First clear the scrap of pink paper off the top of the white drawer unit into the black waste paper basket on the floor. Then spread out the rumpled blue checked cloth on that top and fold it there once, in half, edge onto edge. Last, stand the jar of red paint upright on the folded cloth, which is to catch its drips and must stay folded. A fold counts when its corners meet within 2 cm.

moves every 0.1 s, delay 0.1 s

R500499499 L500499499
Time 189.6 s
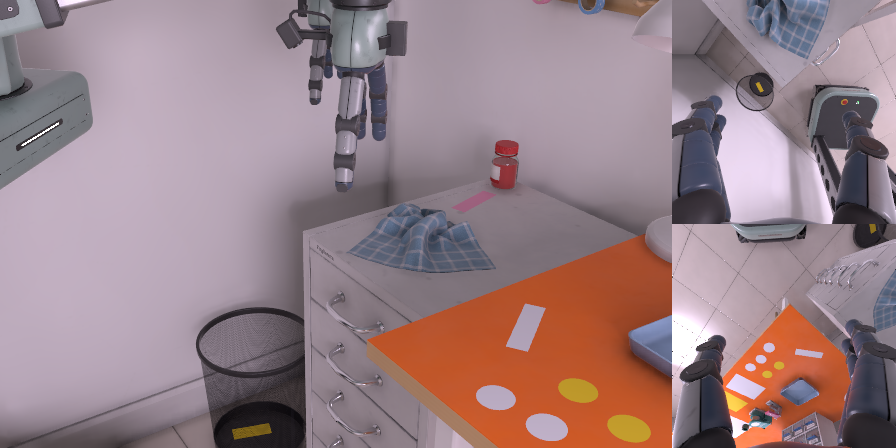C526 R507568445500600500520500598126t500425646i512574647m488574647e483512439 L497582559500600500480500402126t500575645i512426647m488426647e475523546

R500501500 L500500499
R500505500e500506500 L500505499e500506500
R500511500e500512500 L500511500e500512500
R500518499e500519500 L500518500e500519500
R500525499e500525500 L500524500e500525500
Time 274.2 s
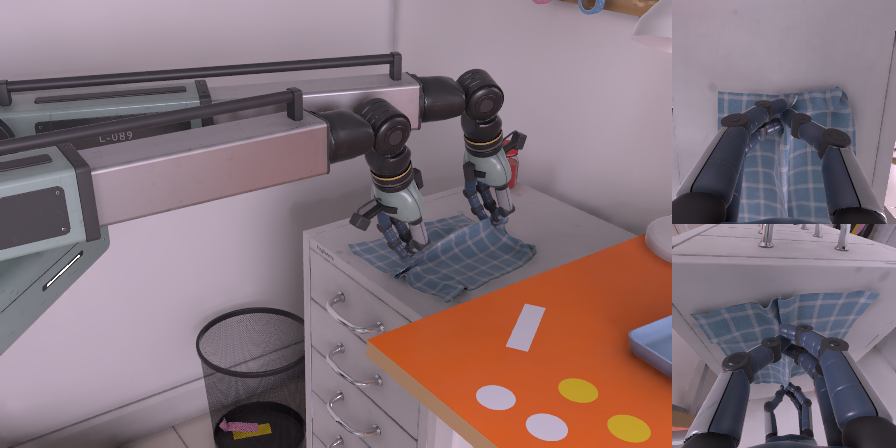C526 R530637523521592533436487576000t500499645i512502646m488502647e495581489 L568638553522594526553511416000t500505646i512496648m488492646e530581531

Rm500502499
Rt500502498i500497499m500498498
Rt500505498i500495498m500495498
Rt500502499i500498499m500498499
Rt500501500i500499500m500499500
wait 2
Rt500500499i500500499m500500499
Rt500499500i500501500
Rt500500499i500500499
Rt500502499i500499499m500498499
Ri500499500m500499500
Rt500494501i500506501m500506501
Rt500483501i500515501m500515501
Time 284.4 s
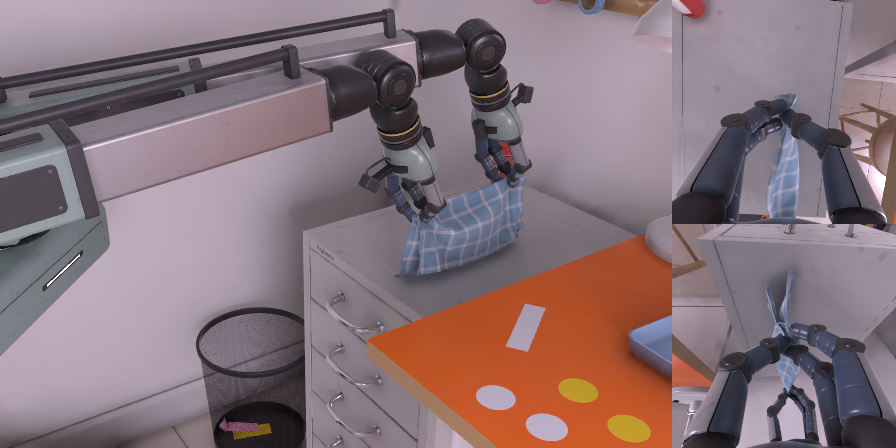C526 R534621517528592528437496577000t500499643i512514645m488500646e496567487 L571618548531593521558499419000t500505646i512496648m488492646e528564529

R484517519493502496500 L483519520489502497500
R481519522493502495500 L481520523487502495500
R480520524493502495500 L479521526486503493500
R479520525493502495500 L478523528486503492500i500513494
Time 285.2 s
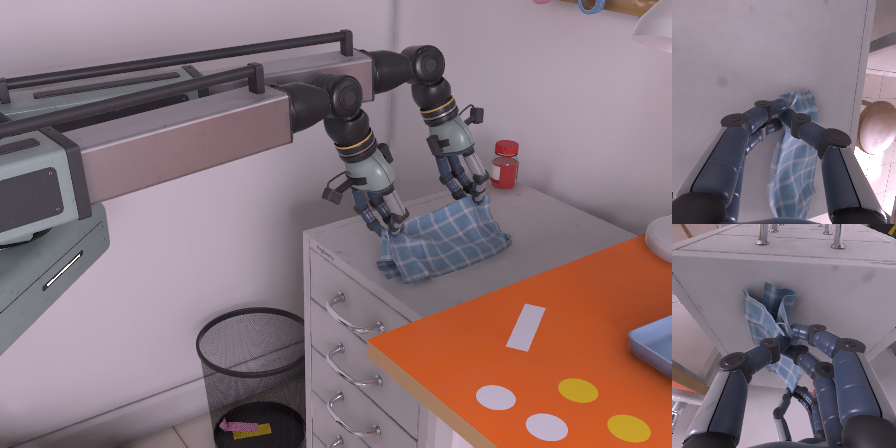C526 R522634532539591512440515579000t500499643i512514645m488500646e479579508 L559634564543590491551468420000t500505645i512496648m488492646e510579557

R481520522496501496500 L480523525489502492500
R484518520497501497500 L482520522490502493500
R486515516498501498500 L484517518492502495500
R489512513498501499500 L487513514494501496500
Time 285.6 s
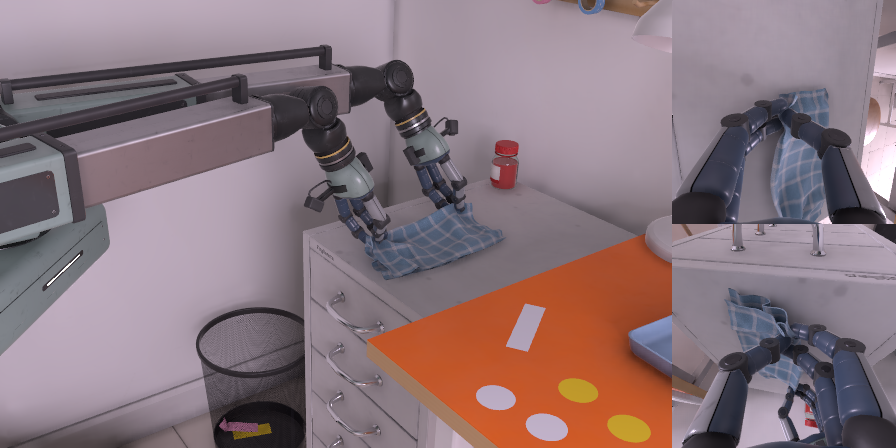C526 R517640538542590508441520579000t500499643i512514645m488500646e474584514 L554640570549585482547456423000t500505645i512495648m488492646e503586567

R492508509 L491509510496501498500
R495505505 L494505507
R497503503
R498501501 L499501501499500500500
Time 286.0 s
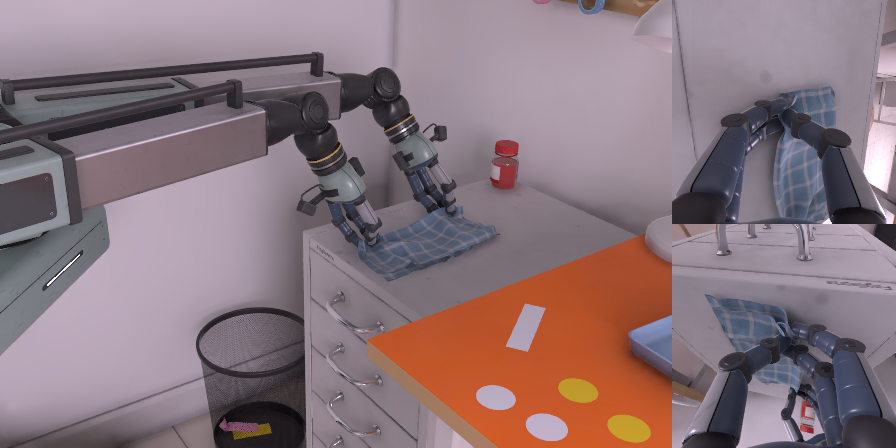C526 R515643541543590507442521579000t500499643i512514645m488500646e471587519 L551643573551583477545452425000t500505645i512495648m488492646e499591573

hold
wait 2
Ri500498499
Rt500499499i500501500m500499498 L499498499t500496497i500505496m500501499
Rt500486502i500505501m500511500 Lt500509499i500492498m500492500
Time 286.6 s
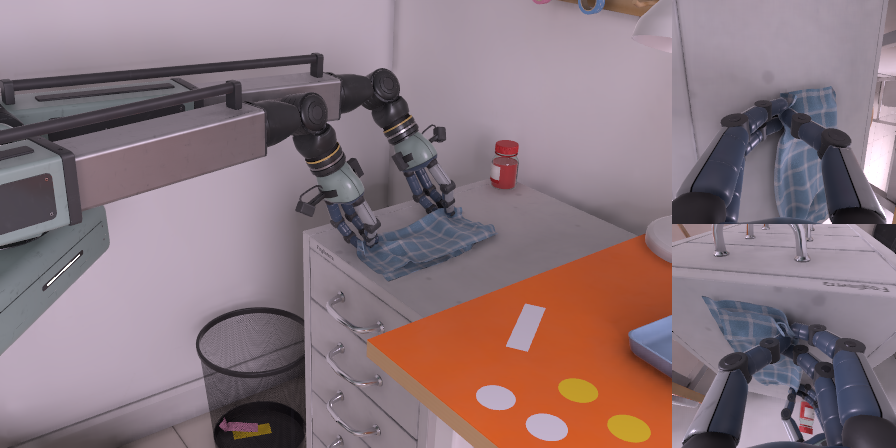C526 R514643541543590507442521579000t500499643i512514645m488500646e471587519 L551644574551583477545451425000t500505645i512495648m488492646e499591574

Rt500478502i500508502m500517500 Lt500518500i500485498m500486501
Ri500508502m500521501 Lt500520501i500482499m500486501
Rt500487501m500516501
Lt500505500i500493500m500491501
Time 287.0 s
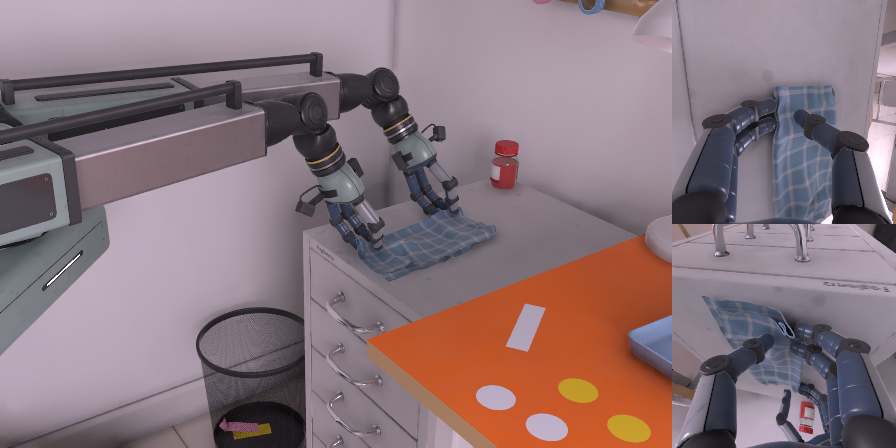C526 R515643541543590507442521579024t500478645i512520646m488519647e471587519 L550643574551583477545451425025t500523645i512479646m488483645e499591574

Ri500504500 Lm500491502
Rt500499500 L500500500m500490502
Ri500504501 L500499500m500490503
R500499500i500504501 Lm500489503
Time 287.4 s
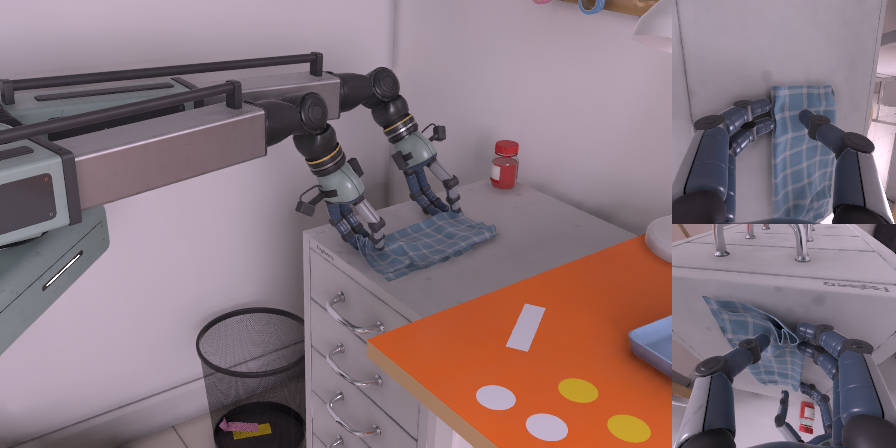C526 R514643541543590507442521579029t500476645i512522646m488522647e471587519 L550643574551583477545451425028t500524645i512477646m488481645e499591574

L500498500m500489503
Lm500489503
L500498500m500489502
R500498499 Lm500489502
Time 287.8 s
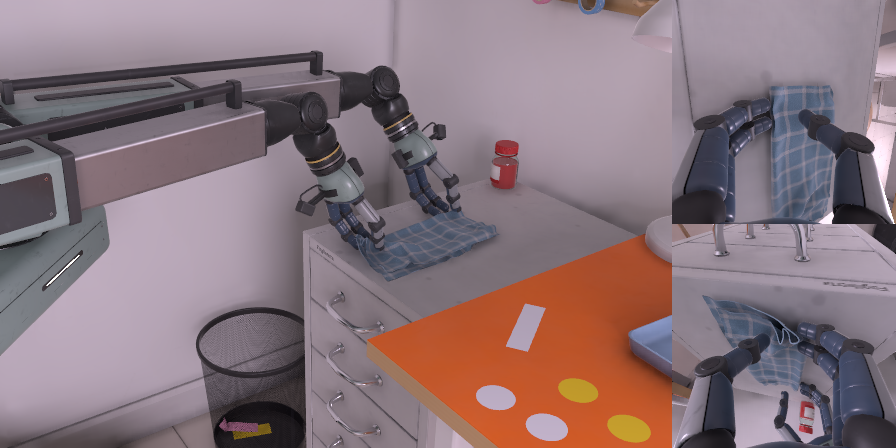C526 R514643541542590507442521579029t500476645i512523646m488523647e471587519 L550642574551583477545451425030t500524645i512477646m488478646e499591574

L500498500
R500497499i500503501 L500498500
R500495500 L499495500m500491502
R499491501i500502501 L498492501m500492502
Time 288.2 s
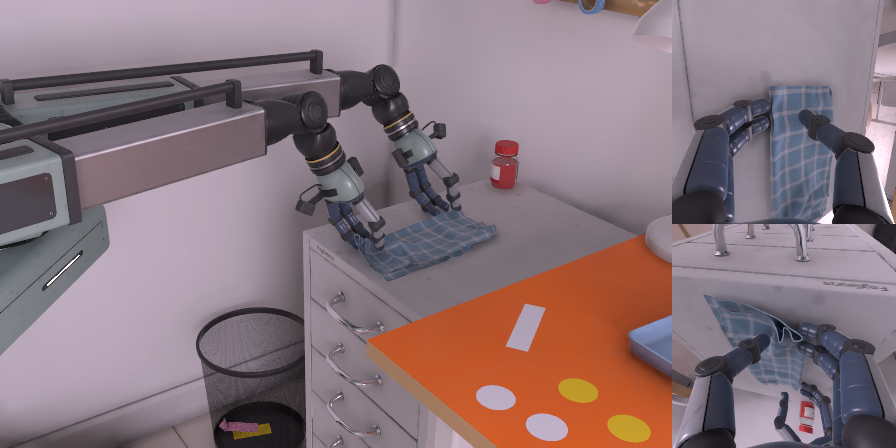C526 R514643541542590507442521579030t500476645i512525647m488523647e471587519 L551642574551583477545451425031t500524645i512477646m488475647e499590574

R497484503i500499500 L497486503m500494502
R496477504i500498500 L496479504m500497501
R495473505i500497499 L496474505m500504499
R495472505 L495473505m500507498
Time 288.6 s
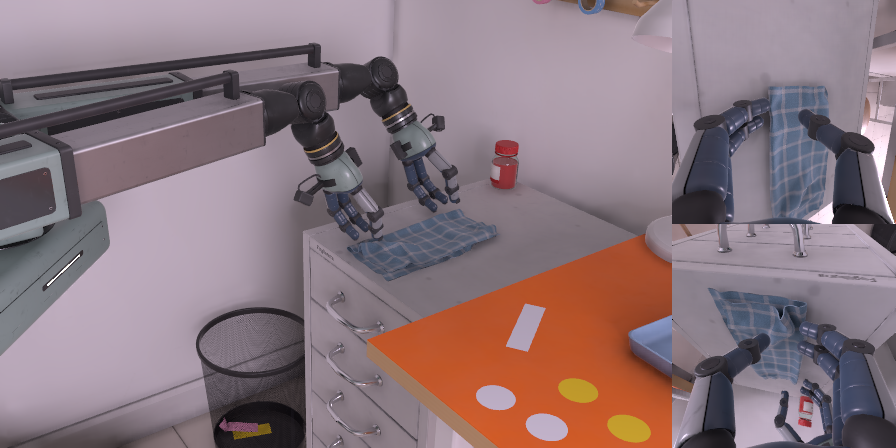C526 R514638542543590507442521579030t500476645i512525647m488523647e471584520 L550638575551583477545451425034t500524645i512477646m488469649e498587574

R496476504 L496477505m500507498
R497481503 L497483503m500505499
L498489502
R499494501
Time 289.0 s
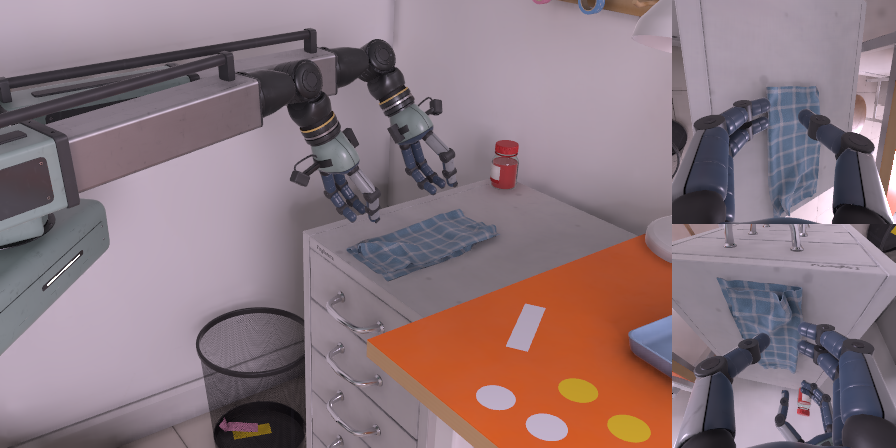C526 R512631544542590507442521579029t500476645i512523646m488523647e469577521 L548631576551583477545451425031t500524645i512477646m488476647e497581576

hold
L500498499
R500498499
hold
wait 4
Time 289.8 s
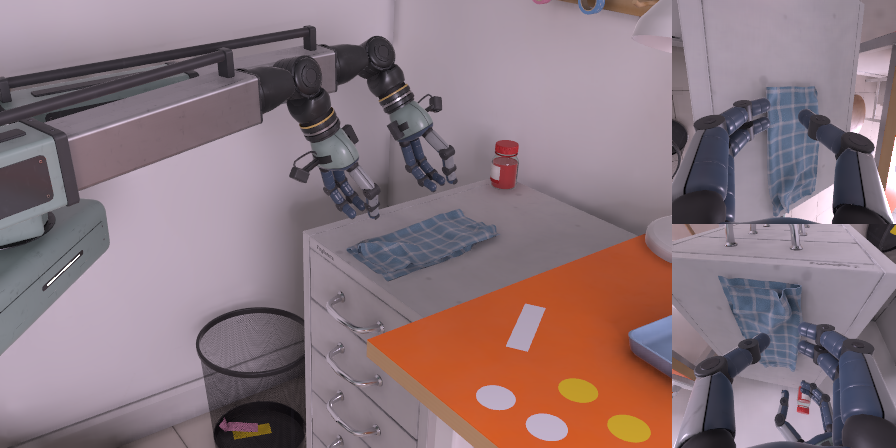C526 R512630544543590507442521579029t500476645i512523646m488523647e469576521 L548630576551583477545451425030t500524645i512477646m488477647e497580576

R500498499
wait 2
R499498497 L501499501502500499500t500512500i500487500m500488500
R498496493500500502500 L502498502503499497500t500524500i500475500m500476500
R495492487500500505500 L504497505507499495500t500523500m500477500
R492489481499500508500 L506496508510498494500
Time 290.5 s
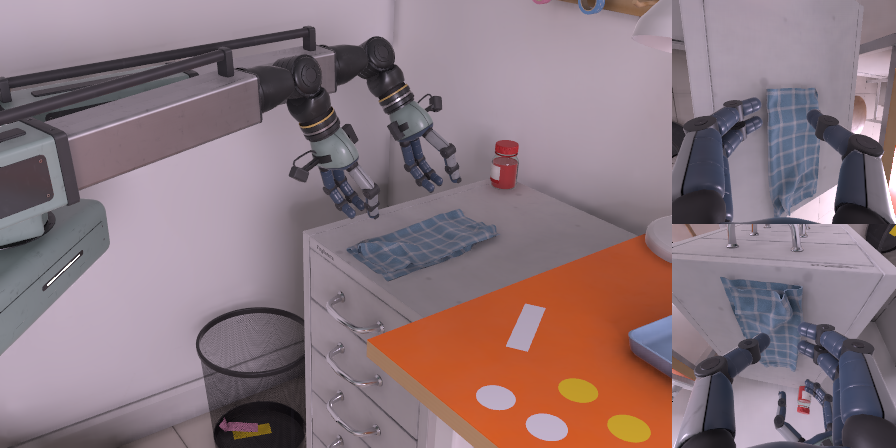C526 R512630543542591507442521579029t500476645i512523646m488523647e469576521 L549630577553582478544452424060t500539646i512462647m488463647e496580576

R488486474499500511500 L508495512514497492500
R485485469498500514500 L511493515517496490500
R483484464498500516500 L512493517519495488500
R482485461497500517500 L513492518521494487500m500499500
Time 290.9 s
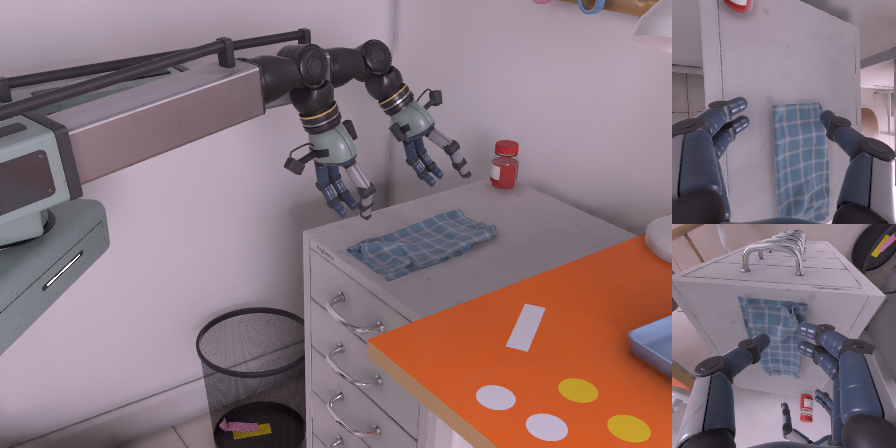C526 R508626535531595506440515578029t500476645i512523646m488523647e471571515 L552629581560579492543459419079t500549645i512453646m488453647e495581572

R481488459497500518500 L513493518521494487500
R482490460497500517500 L513494518521494486500
R484493464497500516500 L513496518522494486500
R486495469498500514500 L513498519522494486500
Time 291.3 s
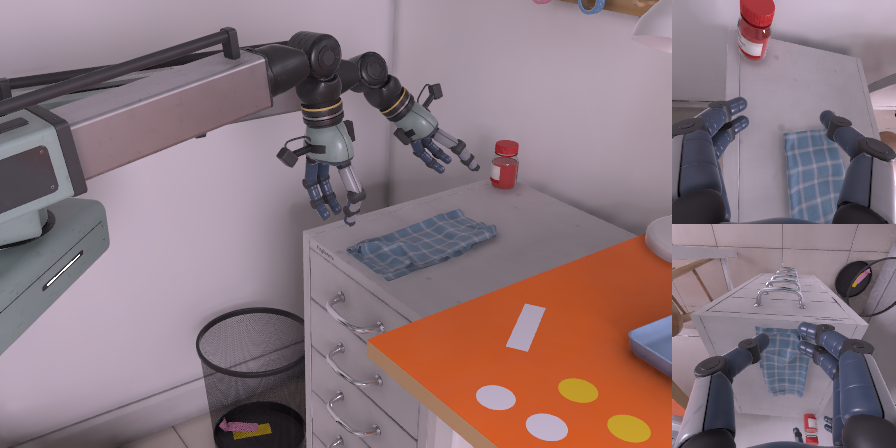C526 R501622521511599502438505578029t500476645i512523646m488523647e476565504 L557627589572568515543474414079t500549645i512453646m488452647e492585565

R489496477498500511500 L514499519522494486500
R492496483499500507500 L514501519521494487500
R496497490499500504500 L514501518521494487500
L513502518520495487500
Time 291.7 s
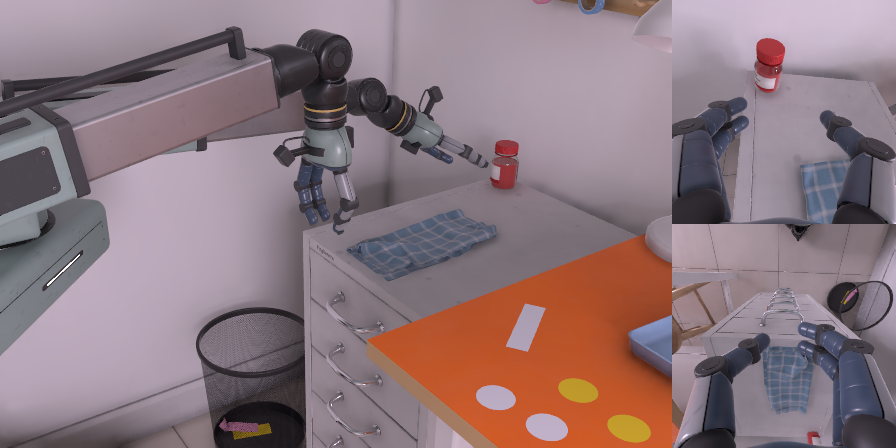C526 R498622516502600501438500578029t500476645i512523646m488523647e478564500 L561627595578554532546486412079t500549645i512453646m488452647e492591562

L511501516519495488500
L509501513516496490500
L507500509512497492500
L506500506508498495500
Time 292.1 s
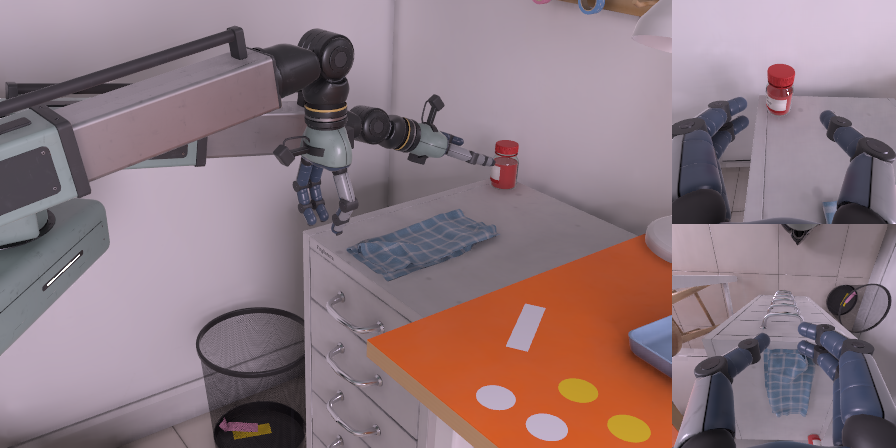C526 R498621515501600501438500578029t500476645i512523646m488523647e478563499 L565627600582536545549497413079t500549645i512453646m488452647e493601560

hold
hold
L500498500501500499500
L500498499
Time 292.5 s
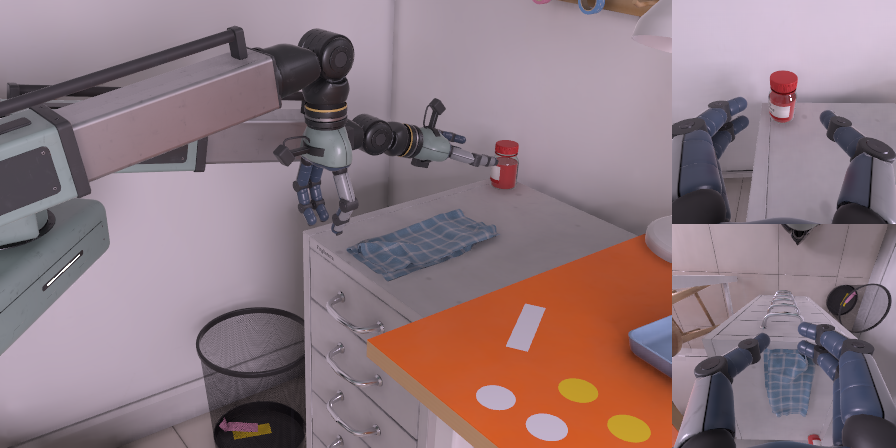C526 R498621515501600501438500578029t500476645i512523646m488523647e478563499 L566628602582531548550500413079t500549645i512453646m488452647e494604560

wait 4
L499499500
hold
hold
L500499500
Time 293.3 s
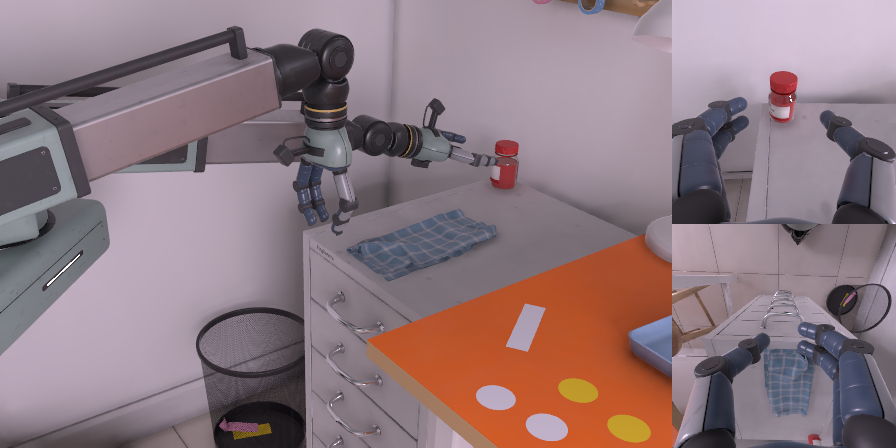C526 R498621515501600501438500578029t500476645i512523646m488523647e478563499 L566628602582531548550500413079t500549645i512453646m488452647e494605560

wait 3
L500498499
Re500500500 L500497499e500500500
R499498499e500501500 Le500500499
Re500501500 Le500501499
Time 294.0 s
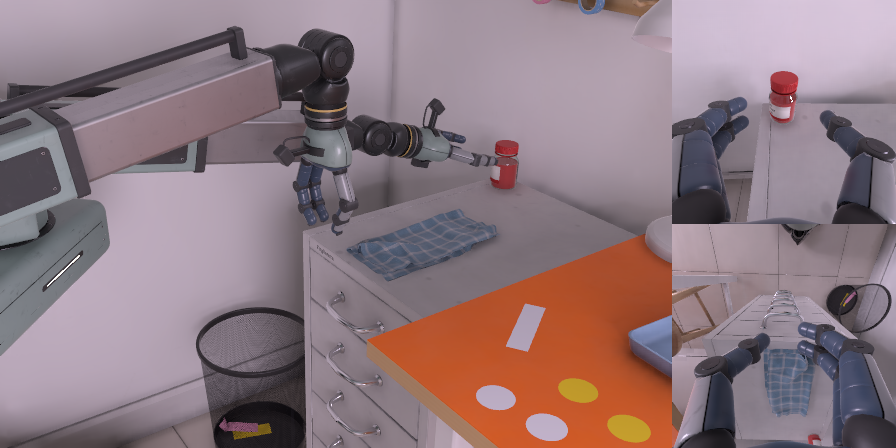C526 R498621515501600501438500578029t500476645i512523646m488523647e478564499 L566628602582531548550500413079t500549645i512453646m488452647e494605560

Re500501500 Le500502500
Re501503500 Le500503499
R500499499e502504501 Le500504500
R500499499e502504501 Le500504500
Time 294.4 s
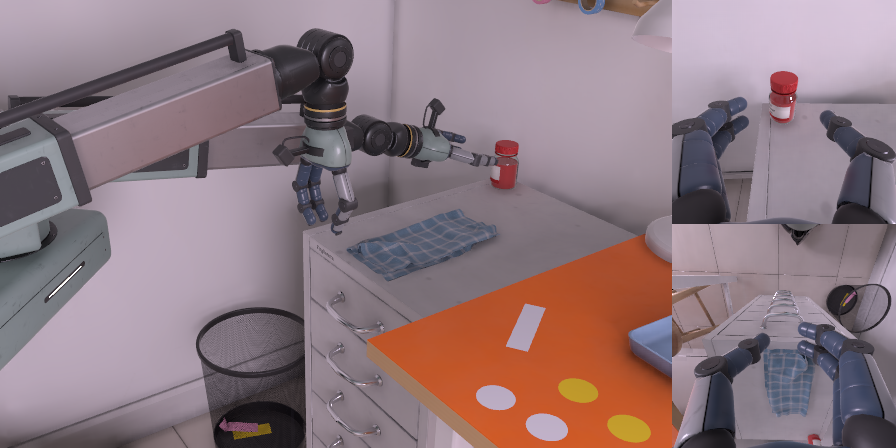C526 R498621515501600501438500578029t500476645i512523646m488523647e478564499 L566628602582531548550500413079t500549645i512453646m488452647e494605560

Re502504501 Le500504500
R500500499e501504501 L500499500e500504500
hold
Re501501500 Le500502500
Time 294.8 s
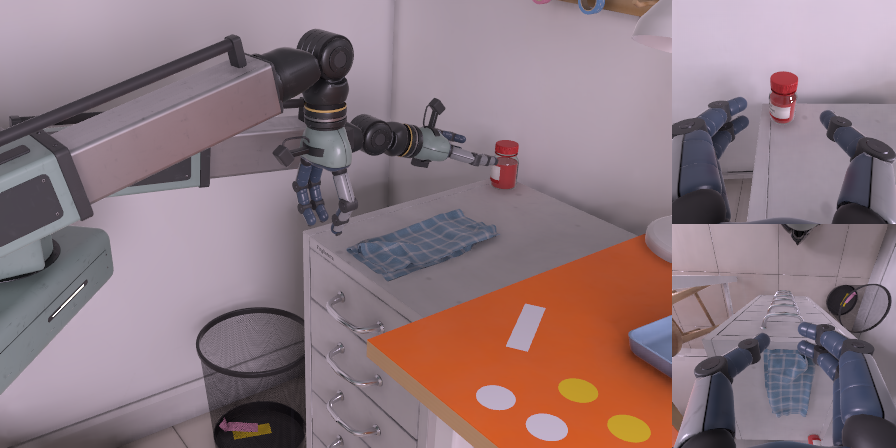C526 R498621515501600501438500578029t500476645i512523646m488523647e478565499 L566628602582531548550500413079t500549645i512453646m488452647e494606560

hold
L499499499
hold
hold
hold
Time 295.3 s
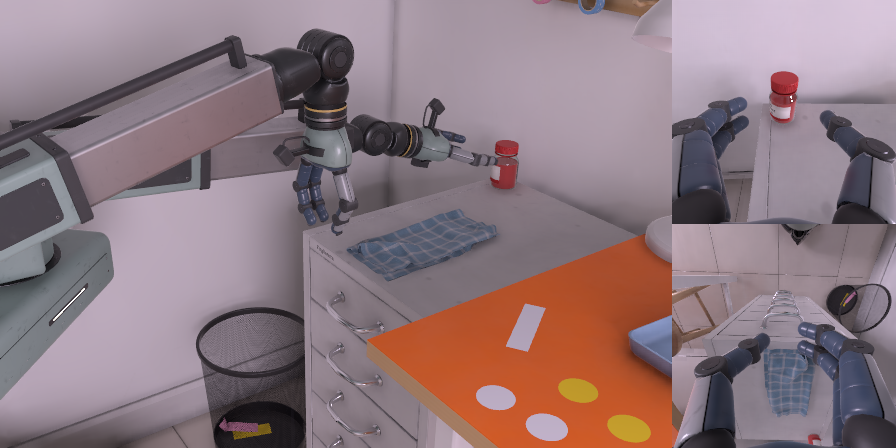C526 R498621515501600501438500578029t500476645i512523646m488523647e478565499 L566628602582531548550500413079t500549645i512453646m488452647e494607560

L504502501
L508506504
L517512508500499500500
L524516513
L531518517
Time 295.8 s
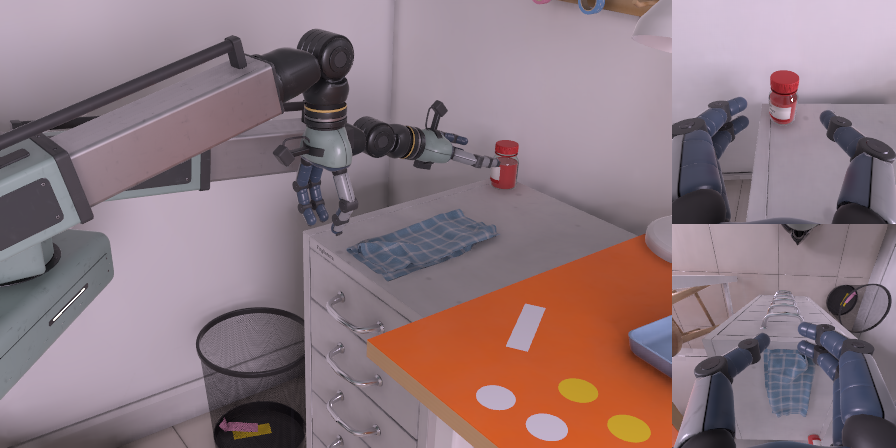C526 R498621515501600501438500578029t500476645i512523646m488523647e478565499 L568629603582531548550500413079t500549645i512453646m488452647e496608561

L534517519
L533514518
L529511516
L522508512
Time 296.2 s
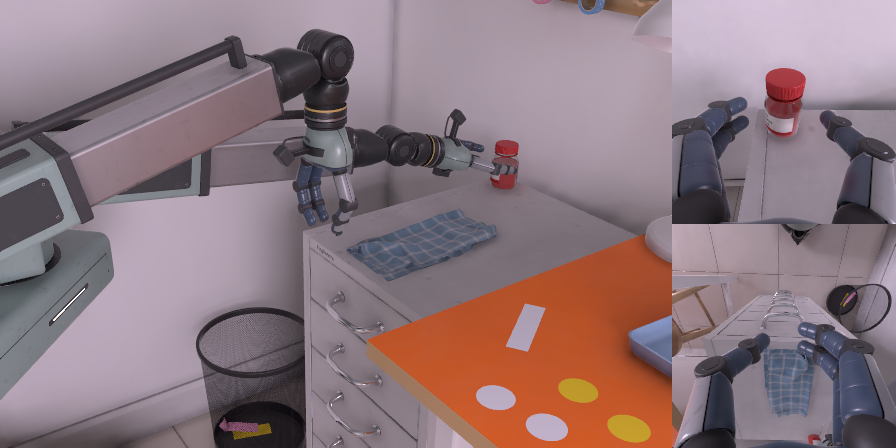C526 R498621515501600501438500578029t500476645i512523646m488523647e478565499 L578635609582531548551500414079t500549645i512453646m488452647e506613567

L514504508
L507502504
hold
L501499500
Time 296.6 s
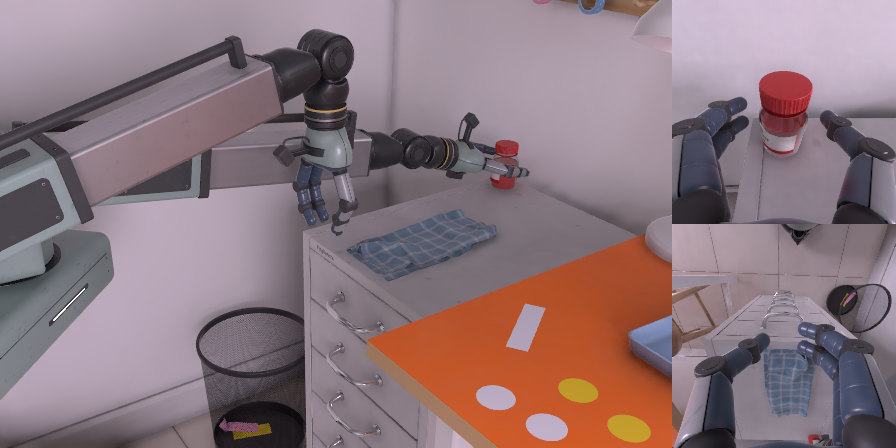C526 R498621515501600501438500578029t500476645i512523646m488523647e478566499 L584637612582531548551500414079t500549645i512453646m488452647e512615570

hold
hold
Lt500488500i500513500m500512500
hold
Lt500489500i500512500m500512500
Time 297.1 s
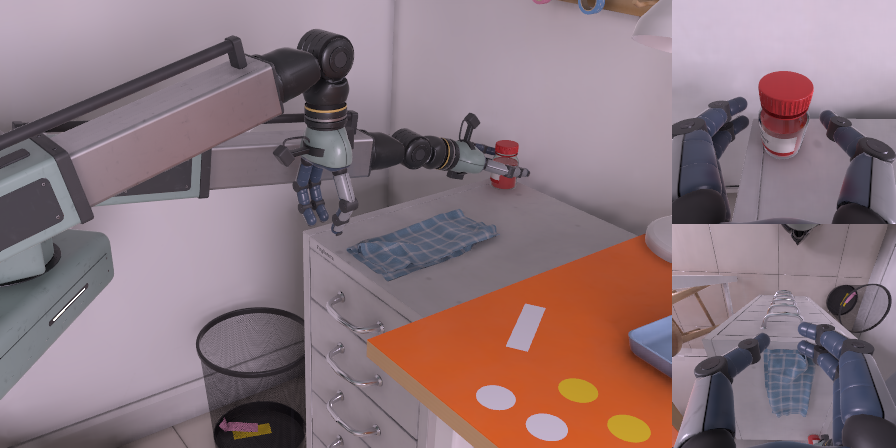C526 R498621515501600501438500578029t500476645i512523646m488523647e478566499 L584638613582531548551500414076t500547645i512454646m488454647e512615570

Lt500489500i500512500m500512500
Lt500498500i500502500m500502500
Lt500490498i500508499m500507499
Lt500495500i500504500m500500499
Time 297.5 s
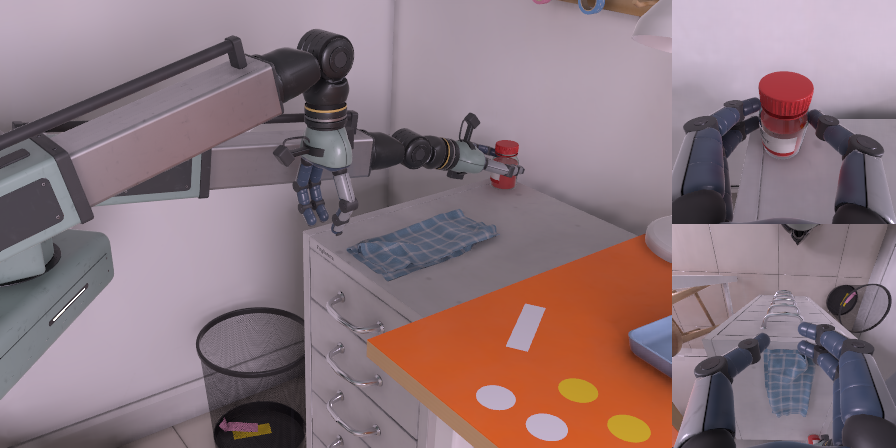C526 R498621515501600501438500578029t500476645i512523646m488523647e478566499 L584638613582531548551500414049t500534646i512469646m488467647e512615570

Lt500499500i500501500m500501500
Lt500492498i500506499m500508498
Lt500482495i500513497m500516497
Lt500476492i500517495m500520495
Lt500478493
L499497499t500477492i500518495m500520495
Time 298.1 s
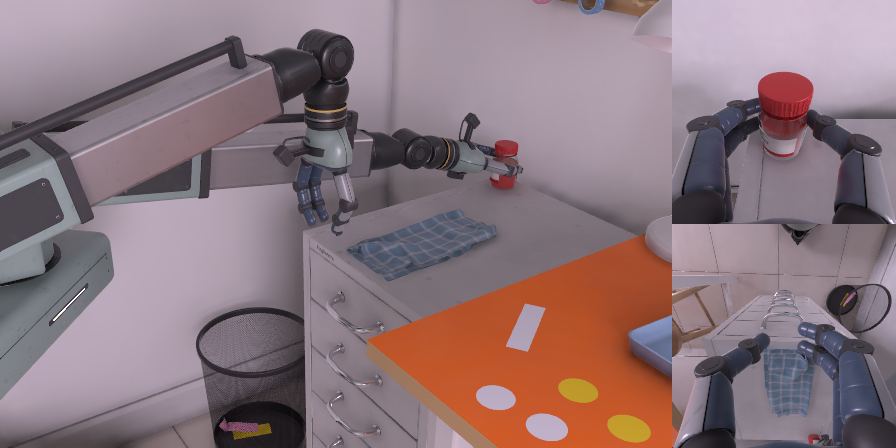C526 R498621515501600501438500578029t500476645i512523646m488523647e478566499 L584638613582531548551500414043t500530645i512472646m488469646e512615570

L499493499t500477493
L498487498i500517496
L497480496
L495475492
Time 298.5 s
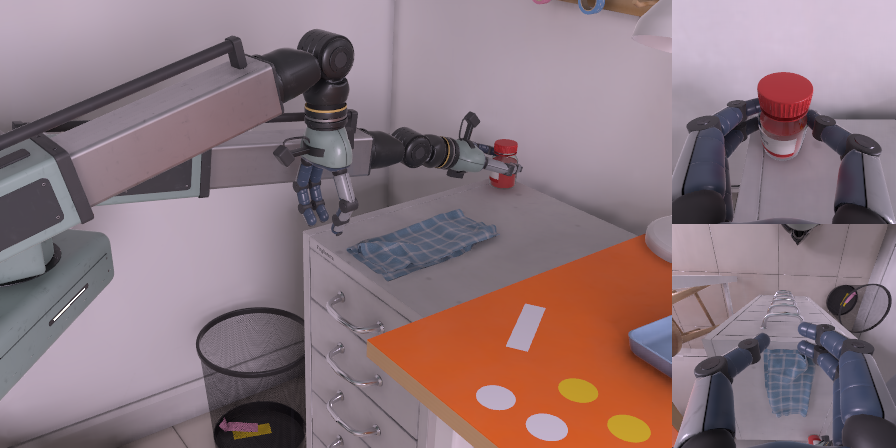C526 R498622515501600501438500578029t500476645i512523646m488523647e478566499 L584636612582531548551500414042t500530645i512472646m488469646e512614570

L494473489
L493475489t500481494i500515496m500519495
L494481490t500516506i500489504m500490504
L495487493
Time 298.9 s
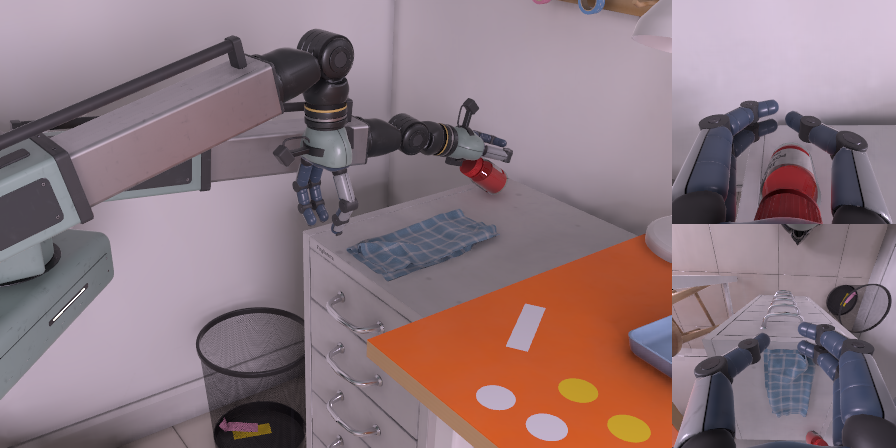C526 R498621515501600501438500578029t500476645i512523646m488523647e478565499 L582629610582531548551500414004t500509638i512487642m488487642e510608568

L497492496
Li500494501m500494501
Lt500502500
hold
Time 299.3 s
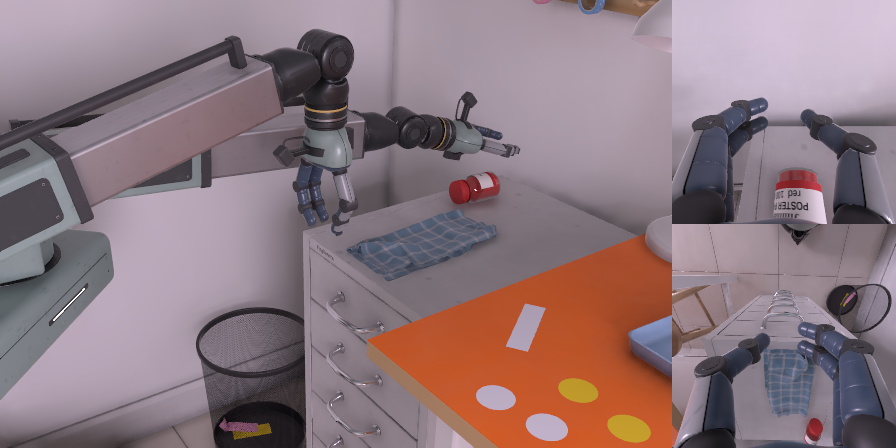C526 R498621515501600501438500578029t500476645i512523646m488523647e478566499 L581626608582531548551500414036t500528646i512474647m488474647e509606566

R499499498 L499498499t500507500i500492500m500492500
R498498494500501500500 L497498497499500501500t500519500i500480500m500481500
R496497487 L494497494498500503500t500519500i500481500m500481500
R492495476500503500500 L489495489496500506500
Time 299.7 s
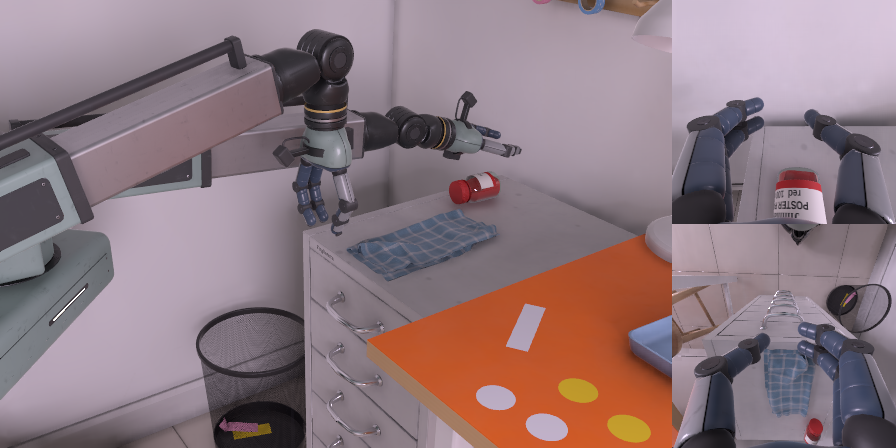C526 R498621515501600501438500578029t500476645i512523646m488523647e478566499 L581626608582531548551500414051t500534646i512467647m488467647e509605566

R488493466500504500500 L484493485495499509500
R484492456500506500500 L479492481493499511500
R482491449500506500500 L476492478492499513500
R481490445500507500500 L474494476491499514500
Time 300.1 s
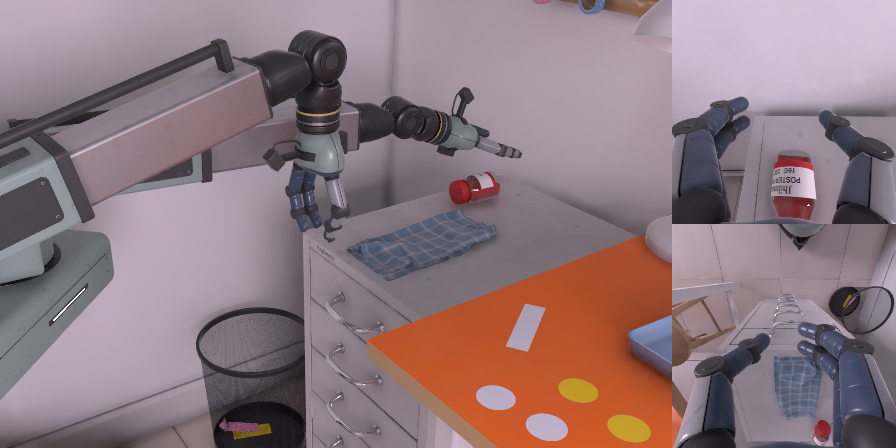C526 R495620506501600500441500581029t500476645i512523646m488523647e475565491 L576625604579540547551500414077t500548646i512454647m488454647e506600563

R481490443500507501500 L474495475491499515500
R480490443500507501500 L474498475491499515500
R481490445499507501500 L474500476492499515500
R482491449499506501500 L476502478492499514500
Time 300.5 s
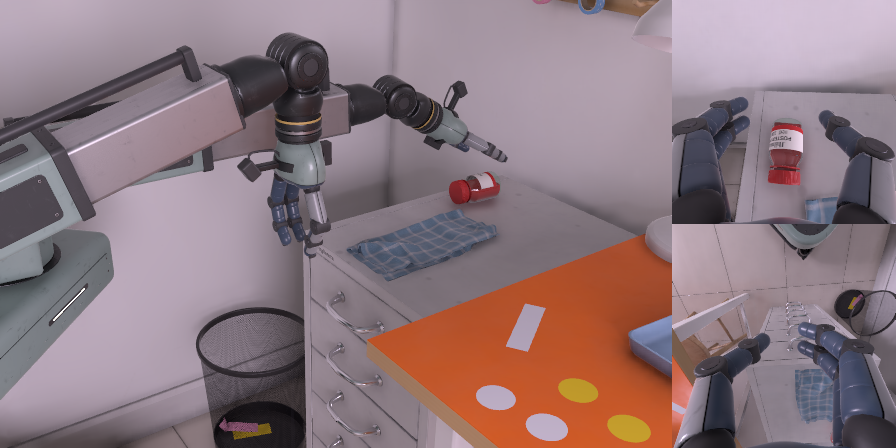C526 R488617486500600501448499585029t500476645i512523646m488523647e467562471 L567624596570557543552499415077t500548646i512454647m488453647e502590558

R484492456499505500500 L479501481493499512500
R488493466500504500500 L484501485494499510500
R492495476 L489500490496499507500
R495497487 L494500494
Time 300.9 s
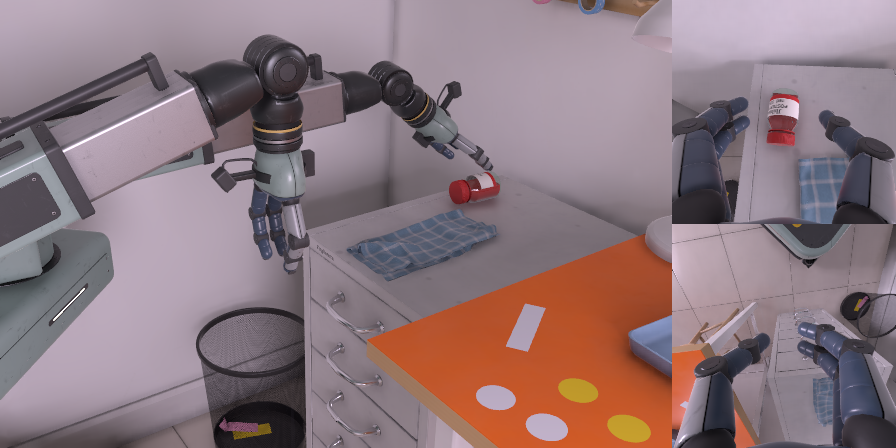C526 R483615473500600501453500588029t500476645i512523646m488523647e462561461 L560625590562569539553500415077t500548646i512454647m488453647e501585555

R498498494499501500500
R499499497
hold
hold
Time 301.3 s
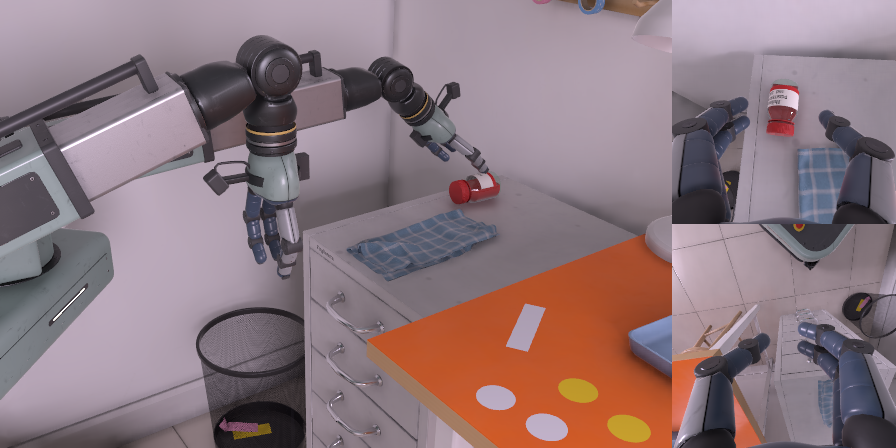C526 R483614471500600500454500589029t500476645i512523646m488523647e461561460 L559626589560571538554500416077t500548646i512454647m488453647e501585555

L502503501t500497500i500502500m500502500
L505508503500501500500t500496500
L510517507500503500500t500488500i500508500m500508500
L515524511500504500500t500496500i500503500m500504500
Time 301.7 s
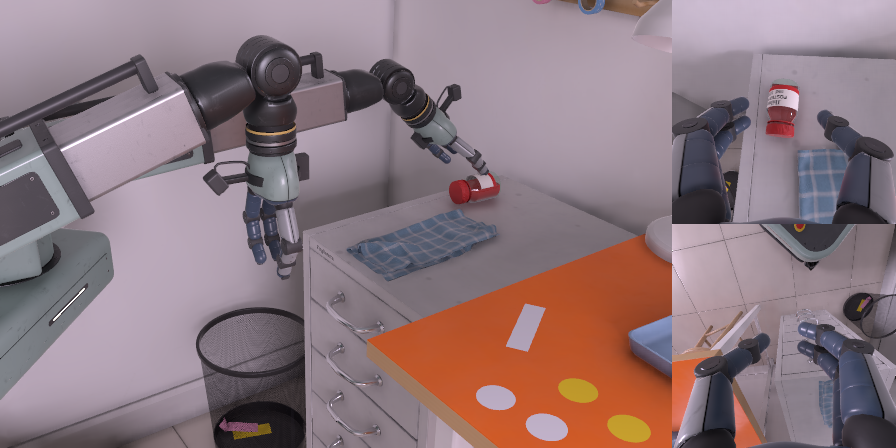C526 R482614471500600500454500589029t500476645i512523646m488523647e461561460 L560627590560571538553500415073t500545646i512455647m488455647e501586555

L517529513500505500500t500488499i500510499m500511499
L518530513500505500500t500504500i500499500m500499500
L515526511t500505500m500497500
L512521508i500495500
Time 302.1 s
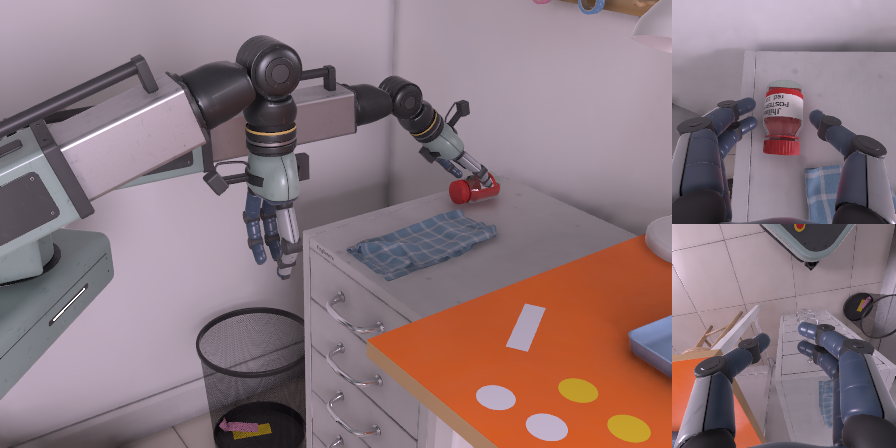C526 R482614471500600500454500589029t500476645i512523646m488523647e461561460 L566636594561571534549500413060t500538645i512461647m488461646e505592560

L508515505
L505509502
L503505501
hold
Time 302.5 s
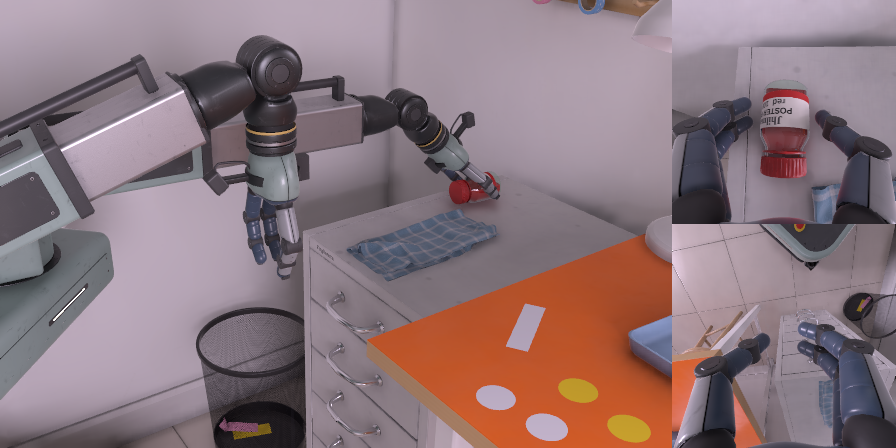C526 R483614471500600500454500589029t500476645i512523646m488523647e461561460 L568642596562571534548500412069t500544646i512457647m488457646e508598563

hold
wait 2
Lt500488500i500512500m500512500
hold
Lt500488500i500512500m500512500
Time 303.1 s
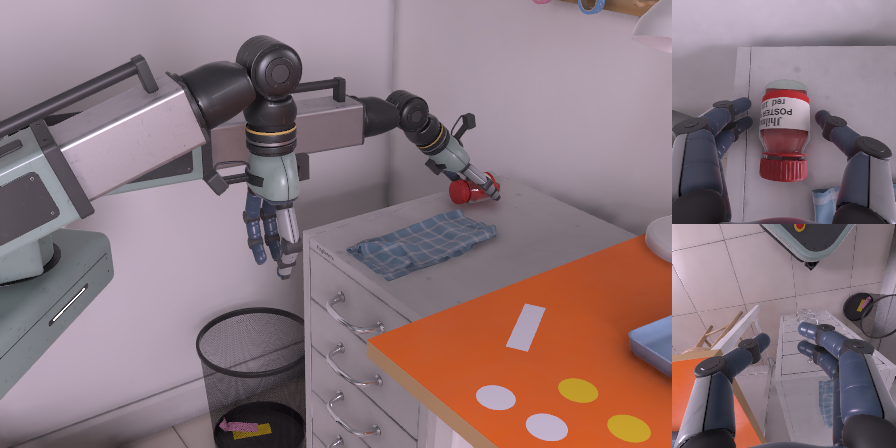C526 R482614471500600500454500589029t500476645i512523646m488523647e461561460 L569642596562571534548500412066t500542646i512459647m488459647e509598563

Lt500497500i500502500m500502500
Lt500492498i500505499m500505499
Lt500483495i500512497m500511497
Lt500478493i500517496m500516496
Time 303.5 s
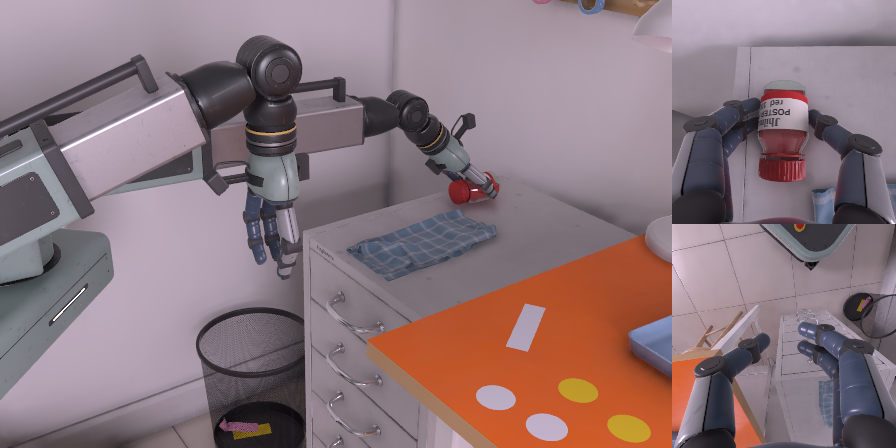C526 R482614471500600500454500589029t500476645i512523646m488523647e461561460 L569642596562571534548500412048t500533646i512467647m488468647e509598563

Lm500516496
Lt500477492i500520495m500519495
Lt500477493
Lm500519495
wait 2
L500495499
L499492498
L499485497
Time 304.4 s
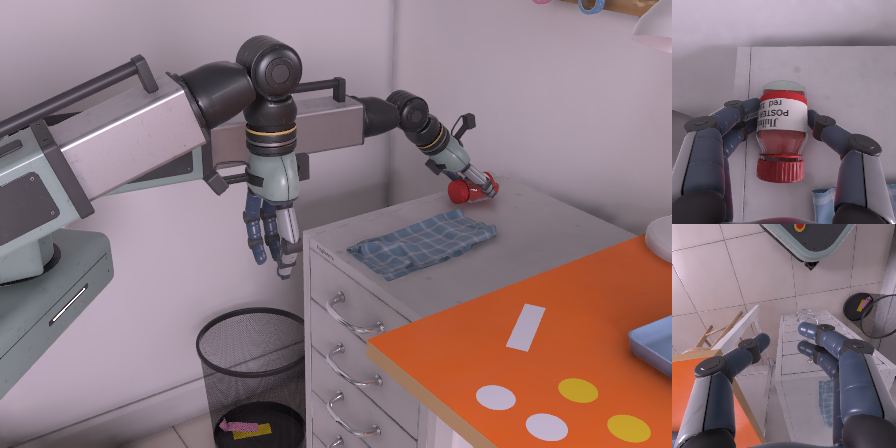C526 R483614471500600500454500589029t500476645i512523646m488523647e461561460 L569642596562571534548500412044t500530645i512469646m488469646e509598563

L498480496501501500500
L497477495504505502500
L495476492507509504500
L494479489513516507500
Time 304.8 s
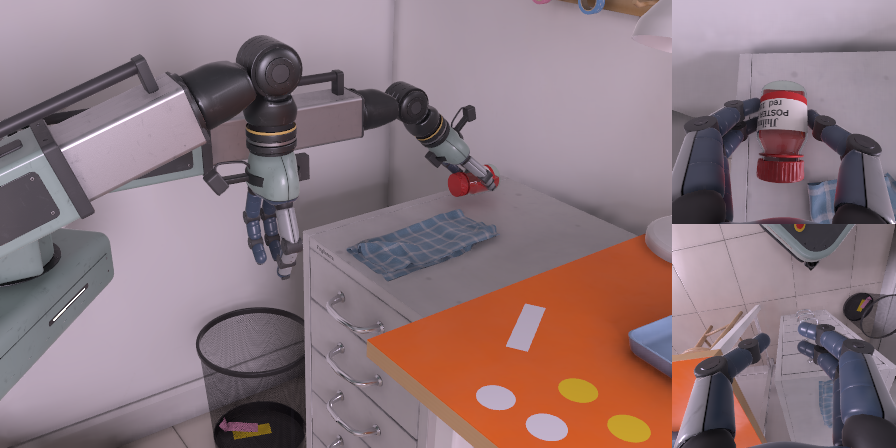C526 R483614471500600500454500589029t500476645i512523646m488523647e461561460 L568637595562571534547501412044t500530645i512469646m488469646e508594562

L492484486518522509500
L491489485523528512500
L490492484526532514500
L490494483528534515500
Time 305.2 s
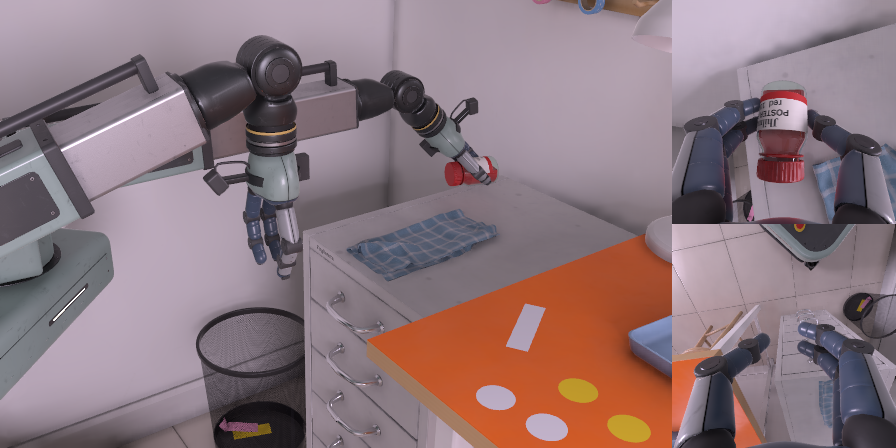C526 R483614471500600500454500589029t500476645i512523646m488523647e461561460 L566632591563571533527520406044t500530645i512469646m488469646e506590559

L490495482529535515500
L490495482529535514500
L490495482529536514500
L490495482530536514500
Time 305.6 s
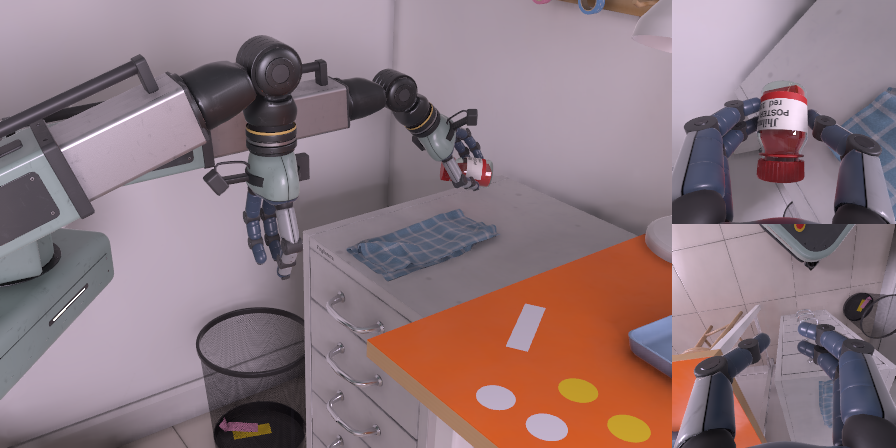C526 R483614471500600500454500589029t500476645i512523646m488523647e461561460 L563631586563571531487549414044t500530645i512469646m488469646e502589555

L489495481530536514500
L489496481530535514500t500478494i500518496m500518496
L488496480530535514500
L488497480530535514500
